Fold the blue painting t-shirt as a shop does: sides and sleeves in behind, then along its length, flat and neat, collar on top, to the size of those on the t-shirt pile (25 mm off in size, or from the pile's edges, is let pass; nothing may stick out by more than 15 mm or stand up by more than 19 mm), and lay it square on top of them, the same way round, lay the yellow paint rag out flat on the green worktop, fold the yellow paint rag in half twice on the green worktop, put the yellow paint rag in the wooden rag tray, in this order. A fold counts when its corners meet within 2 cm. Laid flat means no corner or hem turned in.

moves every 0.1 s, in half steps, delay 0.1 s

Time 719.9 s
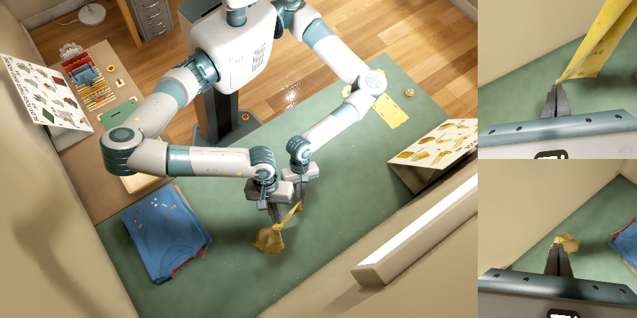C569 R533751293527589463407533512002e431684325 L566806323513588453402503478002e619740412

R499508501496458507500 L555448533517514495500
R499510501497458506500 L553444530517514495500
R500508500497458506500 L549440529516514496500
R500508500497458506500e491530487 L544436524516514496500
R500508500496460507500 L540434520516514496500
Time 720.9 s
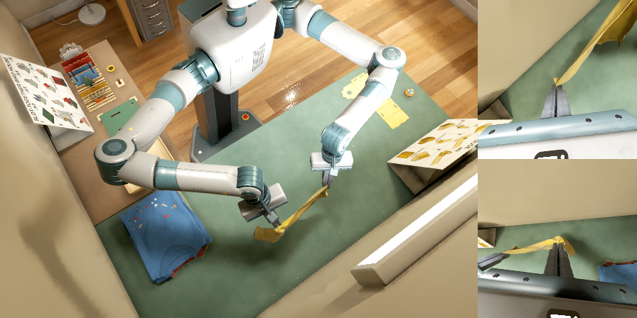C569 R533756292536591479414524455002e425693322 L583781331511596473401511500002e625720420

R500506500497470506500 L517438503510510496500
R500506500498472504500 L514444503510508496500
R499506501498474504500 L511450503510508496500
R499504501498478504500 L511456503509508497500
R500502503497482503500 L508462503507506499500
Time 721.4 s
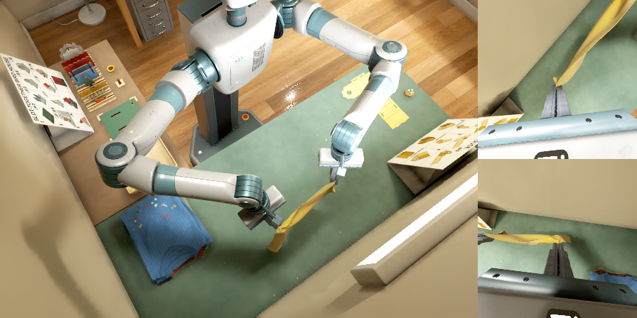C569 R533758291537592485424520438002e425695321 L587769331511597480401513508002e621713419

L504474504504504499500
L501486504
R500498503500498500500 L501494504
hold
hold
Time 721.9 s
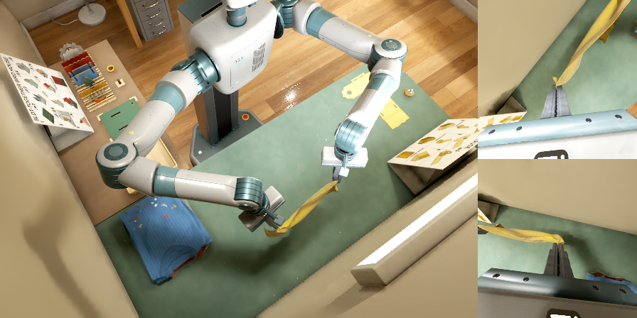C569 R533758291537592486427520434002e425696321 L587766331512598481401514510002e620711418

hold
hold
hold
L501498504
hold
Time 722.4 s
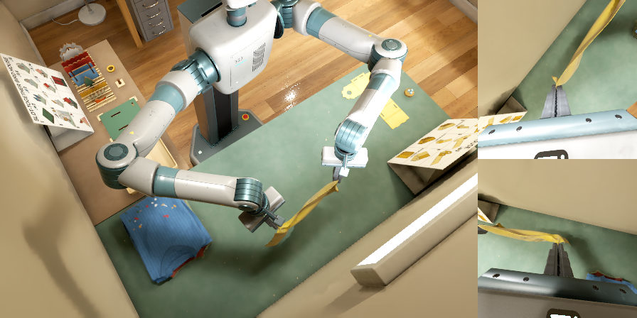C569 R533758291537592486427520434002e425696321 L587766331512598481401514510002e620711418

hold
L501498504
hold
hold
hold
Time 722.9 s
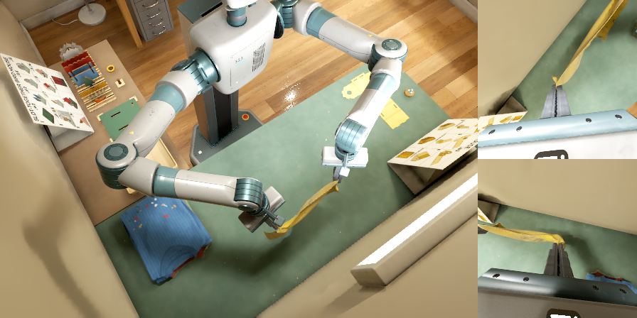C569 R533758291537592486427520434002e425696321 L588766331512598481401514510002e621711418

hold
hold
hold
hold
hold
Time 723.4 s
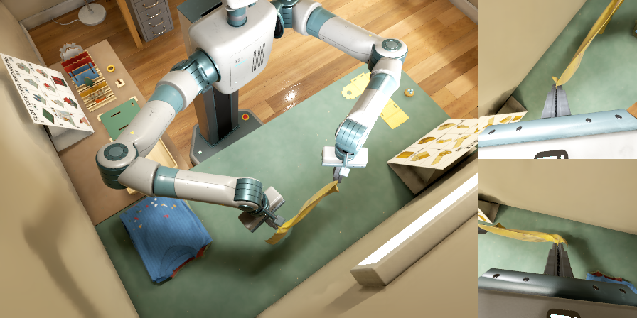C569 R533758291537592486427520434002e425696321 L588766331512598481401514510002e621711418

hold
hold
hold
hold
hold
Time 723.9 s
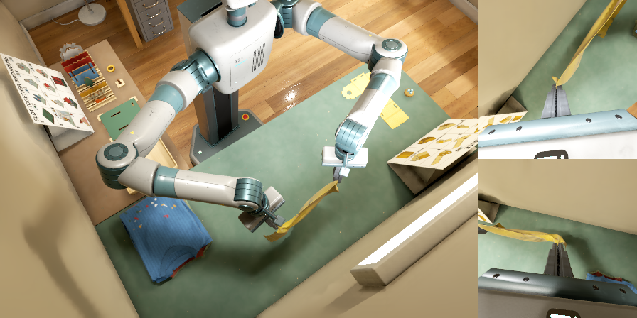C569 R533758291537592486427520434002e425696321 L588766331512598481401514510002e621711418

hold
hold
hold
hold
hold
